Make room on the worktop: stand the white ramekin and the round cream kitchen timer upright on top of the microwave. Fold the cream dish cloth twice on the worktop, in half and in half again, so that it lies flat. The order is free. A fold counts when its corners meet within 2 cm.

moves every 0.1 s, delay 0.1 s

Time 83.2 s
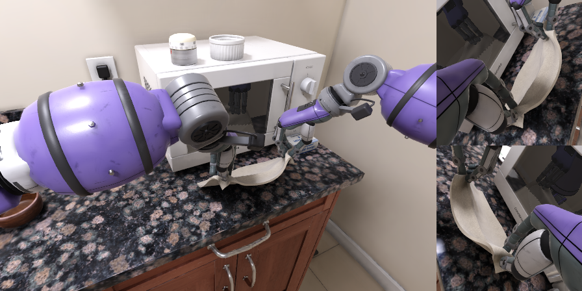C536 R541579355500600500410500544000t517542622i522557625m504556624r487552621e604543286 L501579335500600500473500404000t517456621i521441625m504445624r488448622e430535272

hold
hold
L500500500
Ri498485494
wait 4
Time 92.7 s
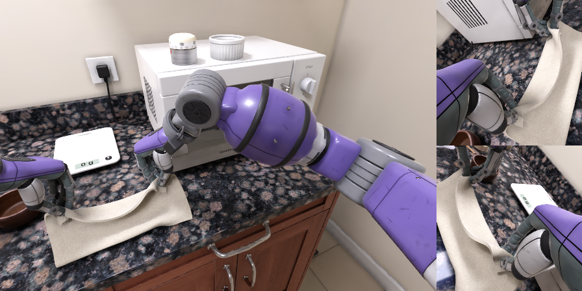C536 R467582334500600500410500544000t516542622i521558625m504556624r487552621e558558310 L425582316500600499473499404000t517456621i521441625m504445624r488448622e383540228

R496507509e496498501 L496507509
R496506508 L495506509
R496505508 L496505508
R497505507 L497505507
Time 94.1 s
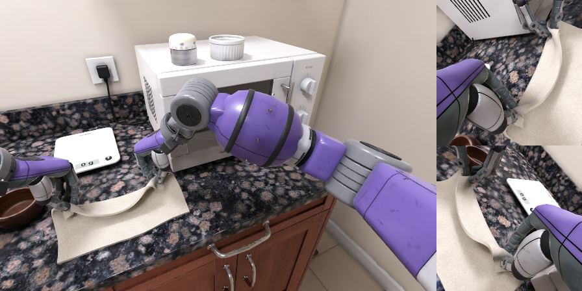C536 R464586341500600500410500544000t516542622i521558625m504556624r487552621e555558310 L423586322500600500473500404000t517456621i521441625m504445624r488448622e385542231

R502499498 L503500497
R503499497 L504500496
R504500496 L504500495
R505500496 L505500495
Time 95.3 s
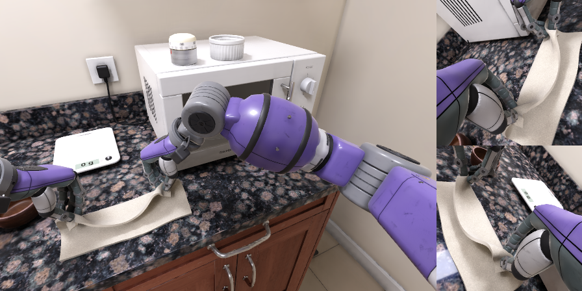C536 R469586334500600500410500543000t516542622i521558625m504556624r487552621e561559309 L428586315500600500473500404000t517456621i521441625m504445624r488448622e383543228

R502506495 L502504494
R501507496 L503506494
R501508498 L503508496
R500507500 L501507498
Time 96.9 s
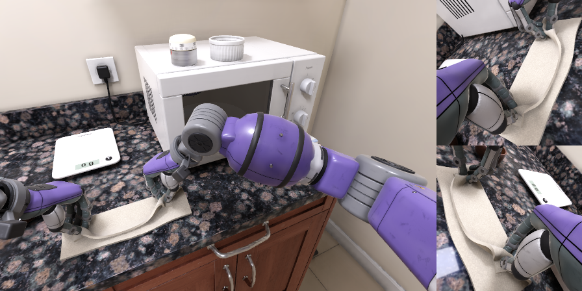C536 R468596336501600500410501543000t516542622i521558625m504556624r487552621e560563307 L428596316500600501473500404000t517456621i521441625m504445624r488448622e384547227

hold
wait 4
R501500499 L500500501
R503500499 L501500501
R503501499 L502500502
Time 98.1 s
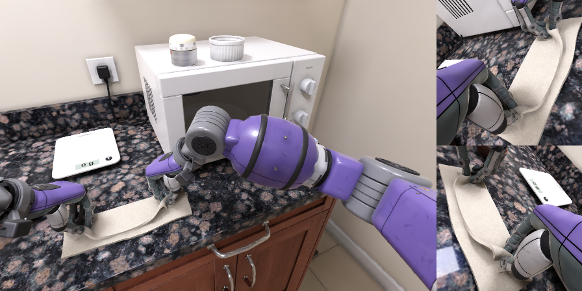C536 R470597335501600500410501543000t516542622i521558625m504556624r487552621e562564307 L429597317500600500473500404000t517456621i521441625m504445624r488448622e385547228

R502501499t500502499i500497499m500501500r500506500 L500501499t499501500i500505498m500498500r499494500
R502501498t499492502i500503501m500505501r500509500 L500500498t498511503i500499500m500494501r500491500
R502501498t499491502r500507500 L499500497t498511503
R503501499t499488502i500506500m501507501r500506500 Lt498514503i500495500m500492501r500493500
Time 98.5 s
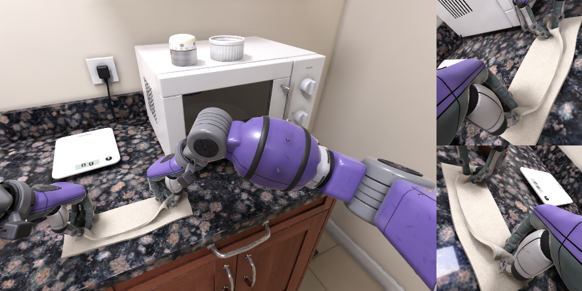C536 R471597334501600500410500543008t516537624i521560626m504560625r488560621e563564306 L429597316500600501473501404008t515464624i521440625m504441625r488440622e384547228

Rt499491501i500504500m501504501r500502500 L499501498t499507501i500497500m500495501r500497500
R502501499t499489501i500506500m500507501r500504500 L499501498t500508500i500494500m500492500r500496500
R502500499 L499501498t500505500i500496500m500495500r500498500
R502500499t500491500i500507500m500508500r500505500 L499501497t501507500i500494500m500493500r500496500
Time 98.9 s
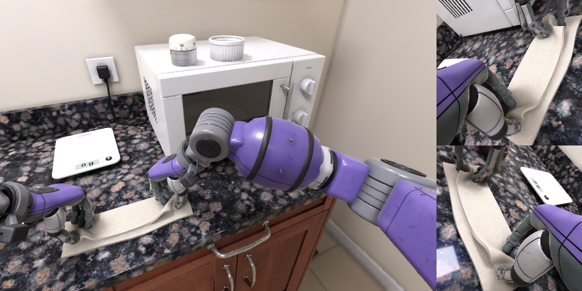C536 R471597334501600500410501543022t515528625i521565625m504564625r488564621e564564306 L429597315500600501473501404021t515472624i521435625m504435625r488436622e384547227

R502501500 Lt500503500i500494500m500494500r500496500
R502501500t500494500i501506500m500507500r500504500 L500500498i500494500m500494500r500496500
R503501499t500494499i501506499m500507500r500504500 L500500498t500502500i500494500m500494500r500496500
Ri501506499 L499500498t500501500r500497500
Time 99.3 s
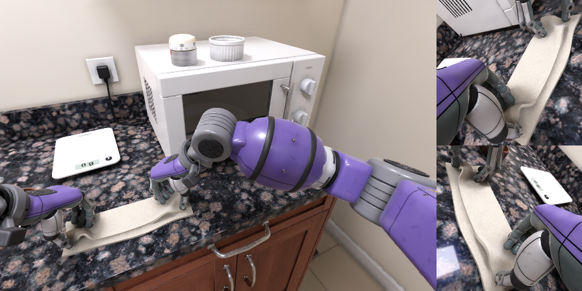C536 R473597333501600500410501543037t515520624i521572625m504572625r488569621e565563306 L428597314500600501473501404033t515476624i521428625m504427625r488431622e383547226

R502500500t500495499i500506500m500506500r500504500 Lt500503500i500496500m501495501r500496500
R502500499t501500500m500503500r500501500 L500500498
R502501499t501512499i499495500m500497500r500498500 L500500498t500504500i500496500m500496501r500496500
Rt502522496i499488498m500493499 L500500498i500499500
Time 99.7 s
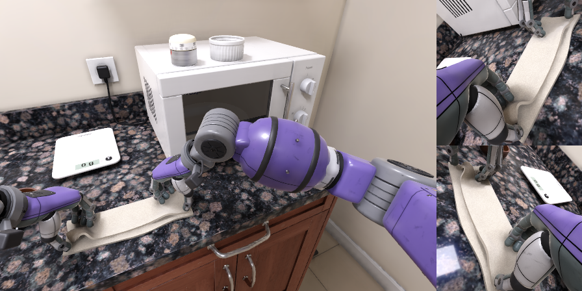C536 R473597333501600500410501543044t515518623i521577625m504576625r488572621e566563306 L428597313500600501473501404040t515478624i521424625m505423625r487427622e383547225

R502500499t502523495i499487498m500492499 L499501498t500504500m500497500r500497500
R502500499t501510498i500493499r500498500 L499501498r500498500
R502500499t500499502i500499501r500497500 L500500498i500501500m500499500
Rt499494503m500499501r500496500
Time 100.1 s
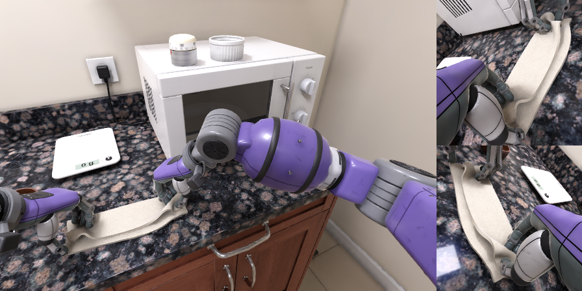C536 R474597332501600500410501543014t517538621i521565624m504568624r488568621e567563305 L428597312500600501473501404046t515482624i521423625m504420625r487424622e383547224

Rt499494502i500502501r500496500 Li500502500m500501500
Rt499496502i500501501m500498501r500496500 Lm500502500
Rt499496501
Lm500503499
Rr500498500
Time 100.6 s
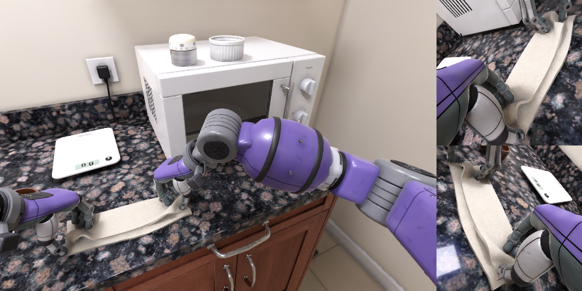C536 R474597333501600500410501543021t515531623i521566625m504567625r488562621e567563305 L428597312500600501473501404044t515483624i521424625m504423625r487423622e383547224

Rt500498501
Lm499502500
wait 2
Lm500500501
hold
Rt500498500i500501500r500503500 Li500500501
Rt500496500i500502500m500501500r500506500
Rm500502500r500507500
Rt500496500
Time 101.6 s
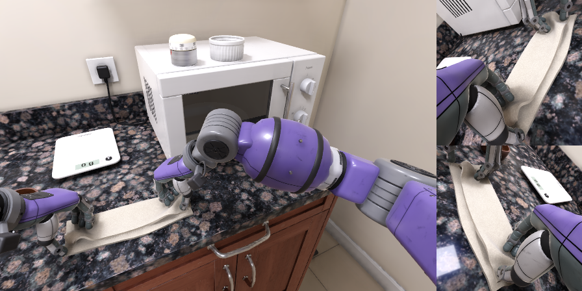C536 R474597333501600500410501543024t515528624i521567625m504567625r488565621e567563305 L428597312500600501473501404043t515483624i521424626m504424626r487423622e383547224

Ri501502501
Rt500495501i501504501m499503501r500503500 Li500499499m501499500
Ri501505501m499503501
Rt500494500i500506500m499505500r500504500
Rt500495500i500506500m500505500
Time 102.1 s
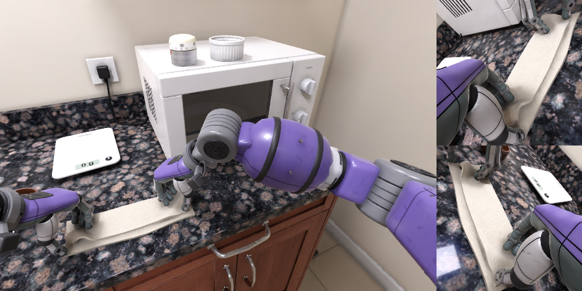C536 R474597333501600500410501543032t515523625i521570626m504570626r488571621e567563305 L428597312500600501473501404044t515483624i521424625m504424626r487423622e383547224

Rt500495500i500505500
hold
Rt500496500i500504500m500503500r500502500
Rt500496500i500504500m500503500 L500499500
L500498500m499500499
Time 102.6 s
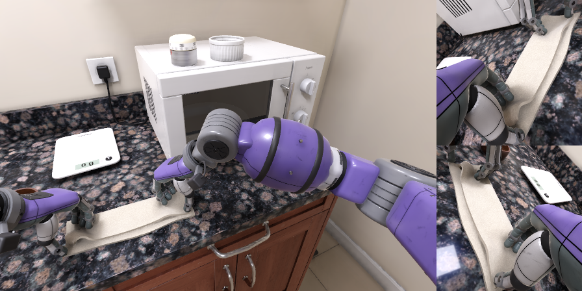C536 R474597333501600500410501543042t515518624i521575625m504575625r488574621e567563305 L428597312500600501473501404044t515483624i521423625m504424626r487423622e383547224

Rt500498500 L500496500
R500500500t500504500i500499500m501500500r500497500 L500495501
R500498500t501512498i500494499m500497499r500496500 L499494501
R500495500t501520496i500489498m500495499 L499493500m500500501
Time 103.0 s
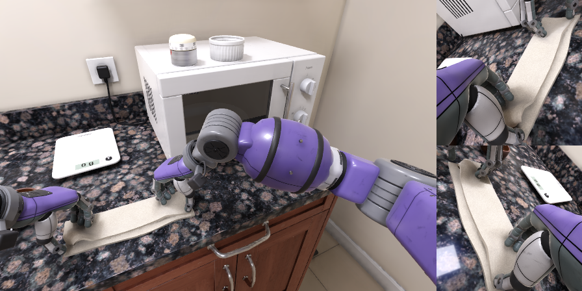C536 R474597332501600500410501543043t515518624i521576625m504576625r488573621e567563305 L428595312500600500473500404044t515483624i521423625m504424625r487423622e383546224

R499492500t501519496i500489498m500494499r500498500 L500492500
R499490500t500508499i500495500r500497500 L501491500
R500488500t499485503i500508502m500502501r500504500 L501490500
R500487500m500504501 L500489500
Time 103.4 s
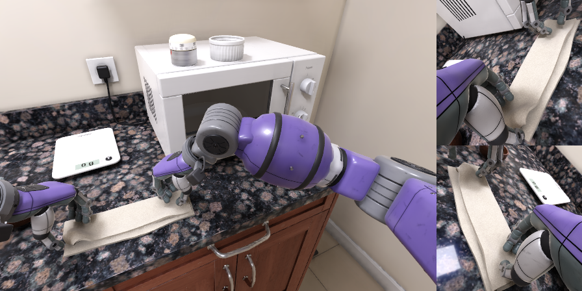C536 R474593332501600500410501543017t516536621i521566624m504570624r488569621e567562306 L428591312500600500473500404044t515483624i521423625m504424626r487423622e383545224

R500487500i500507501 L500490500e499492501
R500488500 L500492500
R500490500 L500493500
R500494500 L501495500
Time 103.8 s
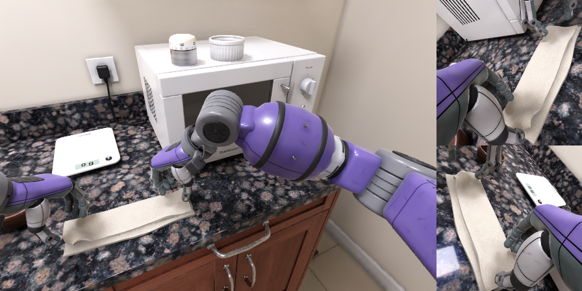C536 R474588332501600500410501543040t515520624i521574626m504574625r488575621e566560307 L428587312500600500473500404044t515483624i521423625m504424626r487423622e382542225

R500497500
hold
hold
hold
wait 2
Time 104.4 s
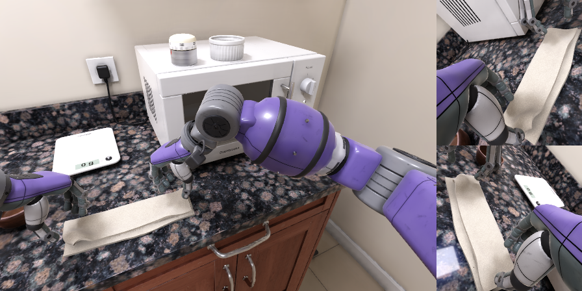C536 R474587332501600500410501543040t515519624i521574626m504574625r488575621e566559307 L428586312500600500473500404044t515483624i521423625m504424626r487423622e382542225

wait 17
L500500500500499500500
L500500499501497500500
L500500498501496499500
L500500498502495499500
L501500498502494500500
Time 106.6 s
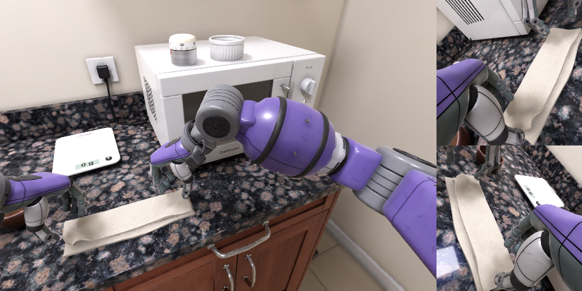C536 R474587332501600500410501543040t515519624i521574626m504574625r488575621e566559307 L428586312501600502478502402044t515483624i521423625m504424626r487423622e382542224

L501500498502493500500
L501501498503493499500
L502502498503493500500
L502502498503492500500
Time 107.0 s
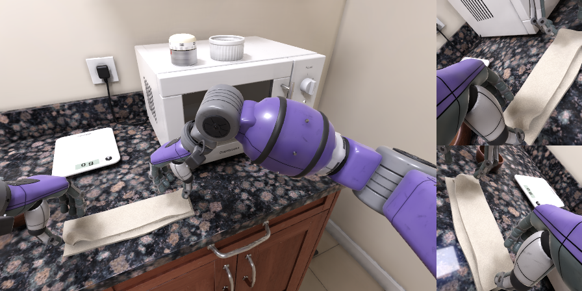C536 R474587332501600500410501543040t515519624i521574626m504574625r488575621e566559307 L429587311501600506487506401044t515483624i521423625m504424626r487423622e382543223

L502502498503492500500
L502502498503493500500
L502503499503493500500
L502503500503492500500
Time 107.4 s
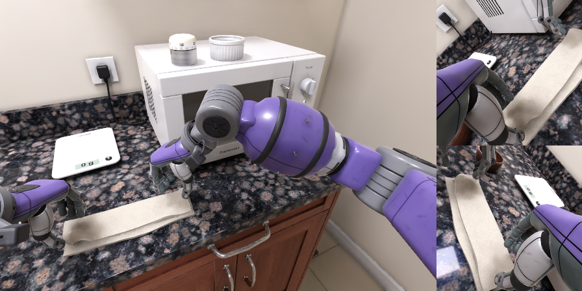C536 R474587332501600500410501543040t515519624i521574626m504574625r488575621e566559307 L430587310500599510498510401044t515483624i521423625m504424626r487423622e382545222

L502503500503492500500
L501503500503493500500
L501503500504493500500
L502504500504493501500
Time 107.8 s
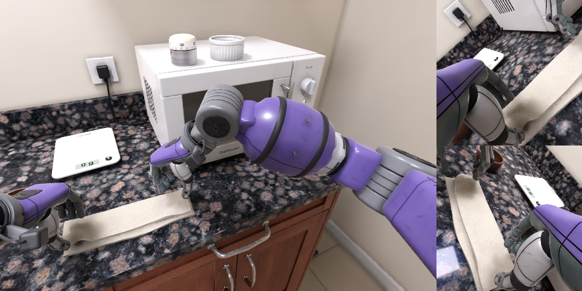C536 R474587332501600500410501543040t515519624i521574626m504574625r488575621e566559307 L430589311499599516511516402044t515483624i521423625m504424626r487423622e382548222

L503505500503493501500e502504505
L503506501503493501500
L503508502503493501500
L503509501503493501500
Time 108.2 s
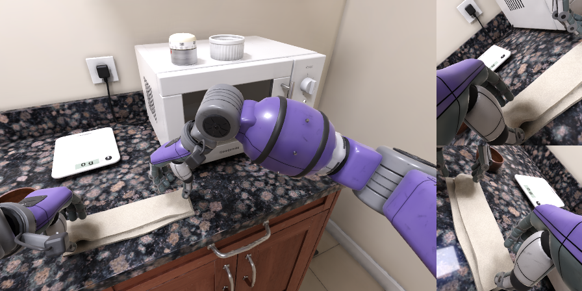C536 R474586332501600500410501543040t515519624i521574626m504574625r488575621e566559307 L431591311496598520520520404044t515483624i521423625m504424626r487423622e383550224

L502510501503495500500
L501508501502496500500
L501506500501497500500
L501503500
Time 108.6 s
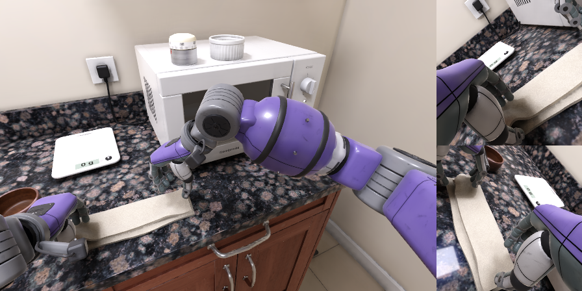C536 R474586332501600500410501543040t515519624i521574626m504574625r488575621e566559307 L432594311494597523527524407044t515483624i521423625m504424626r487423622e385554226

hold
hold
L500500501
L500501502500500501500
L501501503
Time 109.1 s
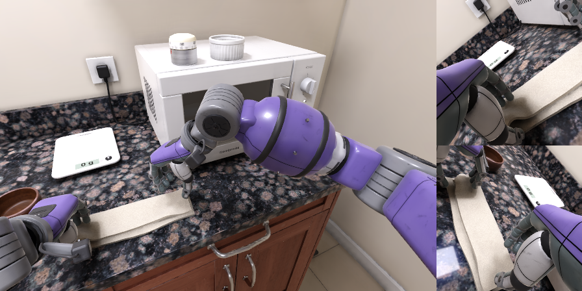C536 R474586332501600500410501543040t515519624i521574626m504574625r488575621e566559307 L432595312493597523527524407044t515483624i521423625m504424626r487423622e386554226

L501500503
L500500504
L500501505
L499500505
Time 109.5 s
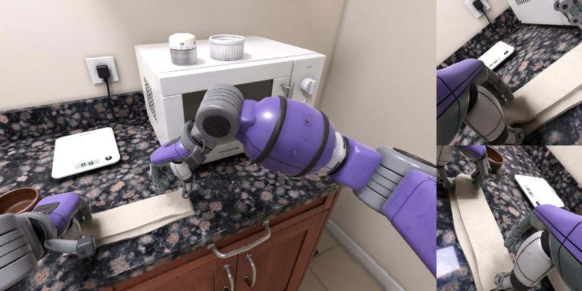C536 R474586332501600500410501543040t515519624i521574626m504574625r488575621e566559307 L432595314493597523527524407044t515483624i521423625m504424626r487423622e386555228

L498500505
L497500505
L497500505
L498500505
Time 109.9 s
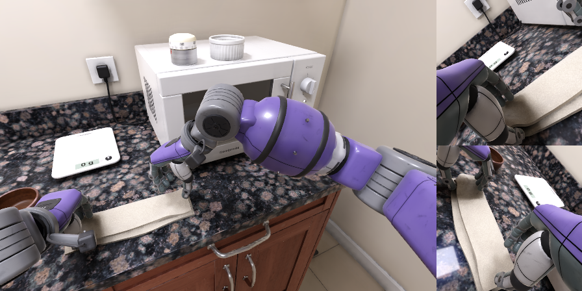C536 R474586332501600500410501543040t515519624i521574626m504574625r488575621e566559307 L431595316493597523527524407044t515483624i521423625m504424626r487423622e387555228

L498500505
L497499504
L496498503
L495498502
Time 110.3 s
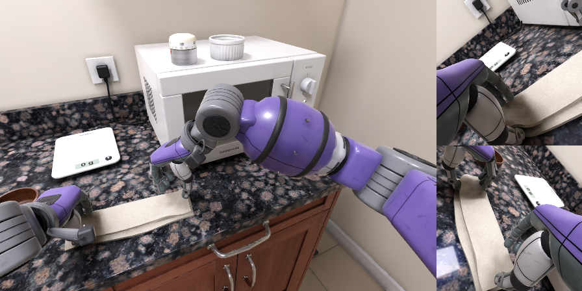C536 R474586332501600500410501543040t515519624i521574626m504574625r488575621e566559307 L430595317493597523527524407044t515483624i521423625m504424626r487423622e387554229

L495498501
L497497500
L498496500e498494499
L498495500
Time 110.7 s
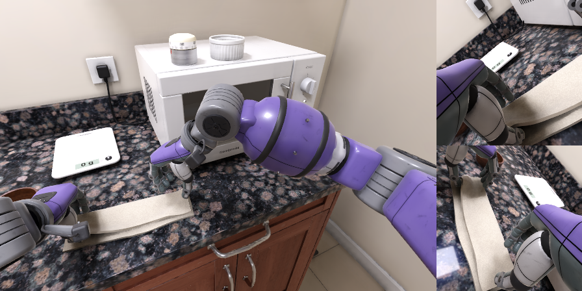C536 R474586332501600500410501543040t515519624i521574626m504574625r488575621e566559307 L429593318493597523527524407044t515483624i521423625m504424626r487423622e386553228

L498496500
L498496499
L499496499
L499496500
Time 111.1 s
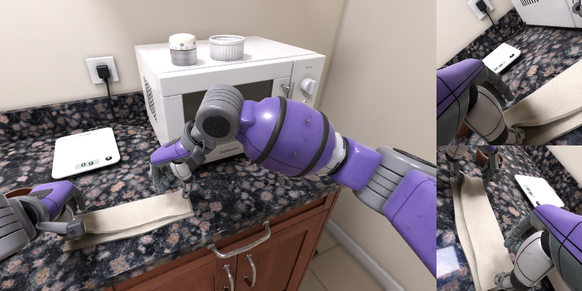C536 R474586332501600500410501543040t515519624i521574626m504574625r488575621e566559307 L428592318493597523527524407044t515483624i521423625m504424626r487423622e386552228

L500497500
hold
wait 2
L500501499
L500502498
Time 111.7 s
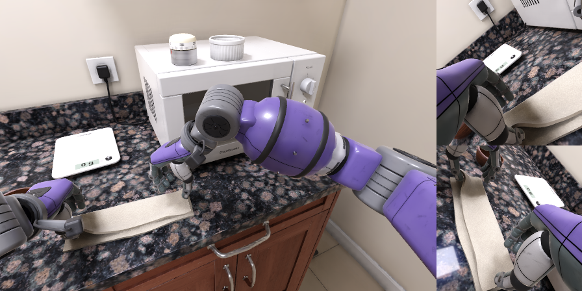C536 R474586332501600500410501543040t515519624i521574626m504574625r488575621e566559307 L428591318493597523527524407044t515483624i521423625m504424626r487423622e385551228

L499503496
L499503494501501500500
L499503493
L499504491
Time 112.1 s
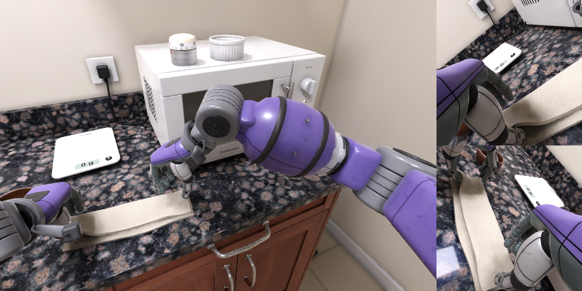C536 R474586332501600500410501543040t515519624i521574626m504574625r488575621e566559307 L428592316493597524527525407044t515483624i521423625m504424626r487423622e385552225

L499504491
L499503490
L499502490
L499502490
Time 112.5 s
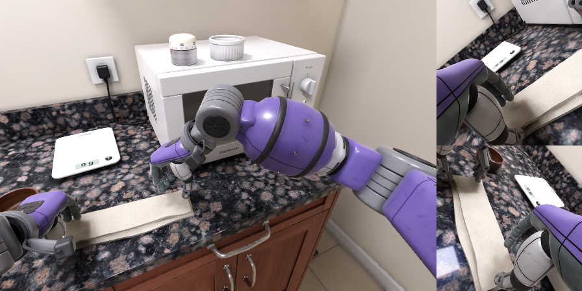C536 R474586332501600500410501543040t515519624i521574626m504574625r488575621e566559307 L427594311493597524527525407044t515483624i521423625m504424626r487423622e383553222

L499501490
L500500490
L500498491
L501497492
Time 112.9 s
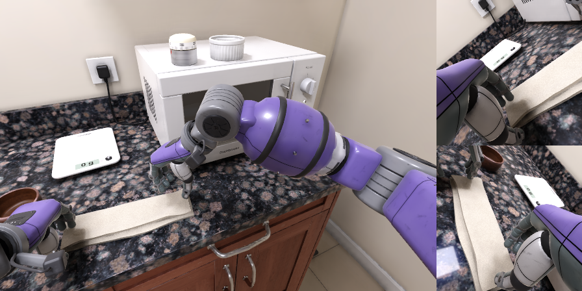C536 R474586332501600500410501543040t515519624i521574626m504574625r488575621e566559307 L427594308493597524527525407044t515483624i521423625m504424626r487423622e383553219

L500496493
L500496494
L501493495
L501492496
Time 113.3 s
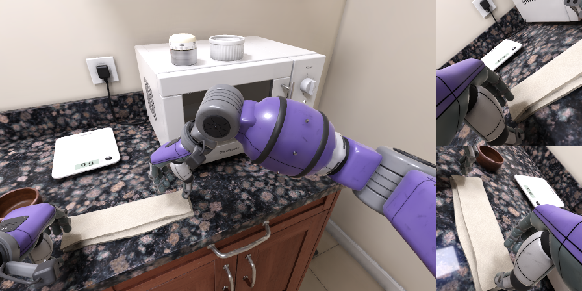C536 R474586332501600500410501543040t515519624i521574626m504574625r488575621e566559307 L427592304493597524527525407044t515483624i521423625m504424626r487423622e382552217

L501491497
L501492498
L501493499e499493503
Re502497501 L501495500
